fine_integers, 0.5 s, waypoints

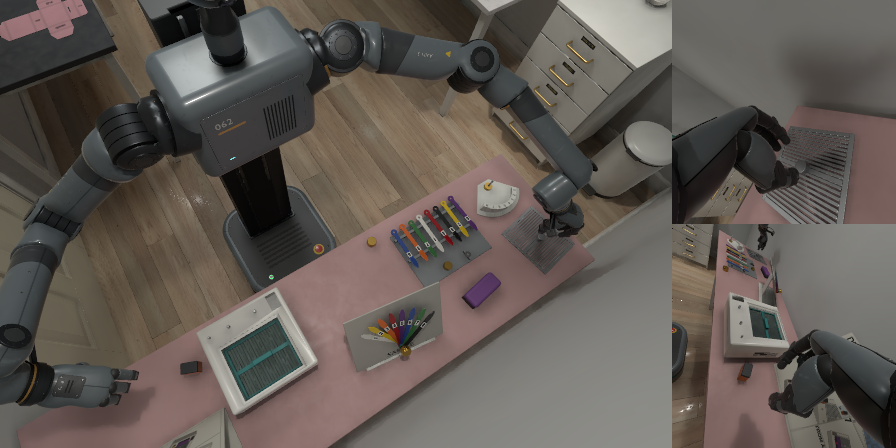R 390 -485 223, 0 0 -100, 64 76 0, 23, tips 17 19 124, 26 73 125, 6 44 75, -13 40 67. L 625 595 72, 0 0 -100, -56 -83 0, 37, tips 17 -21 123, 26 -74 125, 6 -74 124, -13 -40 67. Base. Camera 612 -144 1043, -31 23 -92, 54 84 3
39040,-48499,22316,10773,29471,10,2256,1650,1950,12367,2591,7331,12534,560,4380,7495,-1310,4019,6664,62482,59474,7229,29992,-9219,-11,3658,1684,-2113,12322,2603,-7430,12452,560,-7413,12436,-1312,-4038,6652,0,0,0

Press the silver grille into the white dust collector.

39024,-48524,22301,10774,29473,15,2291,1629,1965,12370,2594,7302,12532,560,4396,7512,-1316,4018,6675,62470,59431,4012,30013,-9221,7,3991,1685,-1881,12349,2627,-7485,12453,560,-7538,12436,-1316,-4065,6676,0,-3,2
